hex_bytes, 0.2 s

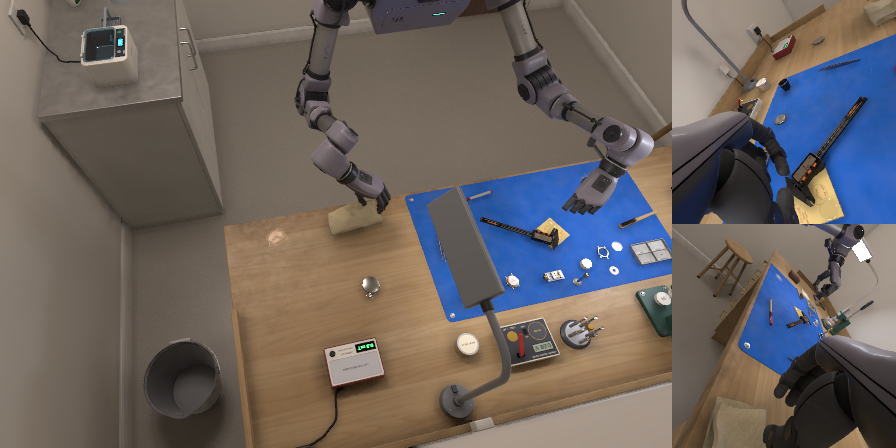R 130 1101 678, 13 98 -17, 99 -14 -4, 28, tips 15 25 125, 22 68 125, 5 69 125, -13 68 122, -33 69 109. L 696 1064 649, -1 100 -1, 66 2 75, 4, tips 15 -33 108, 22 -60 109, 5 -44 74, -11 -40 66, -27 -38 59. Base. Camera 1178, 2 88 48, 100 -2 0

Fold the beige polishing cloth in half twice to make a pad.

7DB84481A86287465AB55800800800800800800800800800800800800800800800800800800800800800F5C800800800800800800800800800800800800800800800800800800
